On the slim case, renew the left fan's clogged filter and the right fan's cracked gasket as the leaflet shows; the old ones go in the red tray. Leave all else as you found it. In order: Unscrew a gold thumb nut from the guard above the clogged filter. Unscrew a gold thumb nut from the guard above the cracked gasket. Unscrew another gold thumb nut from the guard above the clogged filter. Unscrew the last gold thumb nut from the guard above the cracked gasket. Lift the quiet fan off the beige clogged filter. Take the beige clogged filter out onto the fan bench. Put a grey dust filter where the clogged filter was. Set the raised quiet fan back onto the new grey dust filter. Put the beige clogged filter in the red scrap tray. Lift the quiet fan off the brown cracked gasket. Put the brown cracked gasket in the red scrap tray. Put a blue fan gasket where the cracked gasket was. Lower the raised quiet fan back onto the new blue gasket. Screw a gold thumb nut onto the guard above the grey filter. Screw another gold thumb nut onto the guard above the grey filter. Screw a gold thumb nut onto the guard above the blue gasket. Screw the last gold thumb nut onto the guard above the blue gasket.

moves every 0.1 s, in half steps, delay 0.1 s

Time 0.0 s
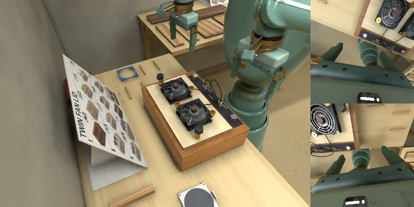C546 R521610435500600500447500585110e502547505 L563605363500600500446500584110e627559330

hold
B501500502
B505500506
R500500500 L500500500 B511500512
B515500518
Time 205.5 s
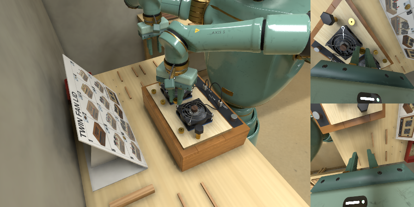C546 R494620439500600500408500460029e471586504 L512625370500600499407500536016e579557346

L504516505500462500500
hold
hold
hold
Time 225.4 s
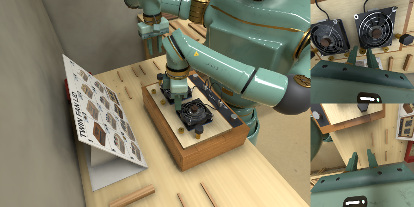C546 R494620439500600500408500460029e471586504 L512629371500600500521500402027e574586336

L501498502501390502500
L500498500500390500500
L500498500500388500500
L501498502500390500500
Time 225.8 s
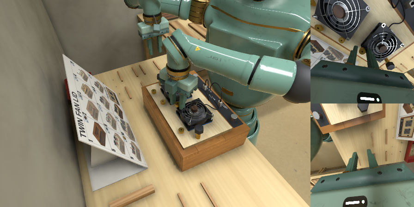C546 R494620439500600500408500460029e471586504 L512629371500600500587500451027e576577337

L501498502500390500500
L501496502500390500500
L501498502500390500500
L501498502500390500500
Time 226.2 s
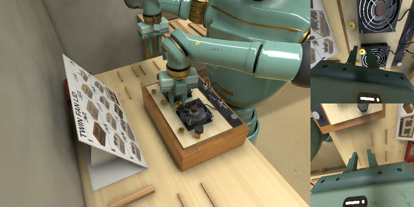C546 R494620439500600500408500460029e471586504 L512629371500600500594500533027e577567340

L500498500500390500500
L500498500500390500500
L501500502500390500500e504456529
L501500502500390500500e503472519
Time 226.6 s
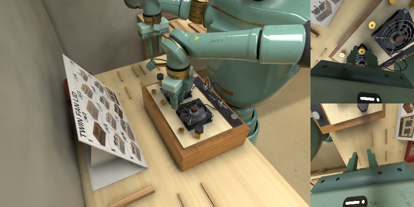C546 R494620439500600500408500460029e471586504 L512629371500600499537501593027e578558345

L500498500500392500500e501494504
L500500500501390502500e502500499
L500500500500390500500e503498500
L501498502500388500500e500500500
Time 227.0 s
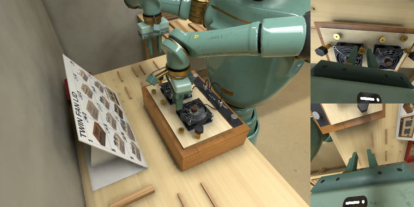C546 R494620439500600500408500460029e471586504 L512629371500600500456500590027e578557346

L501498502500390500500e500504497
L502500499500390500500e502504496
L502500499500398500500e502500499
L500498500500436500500
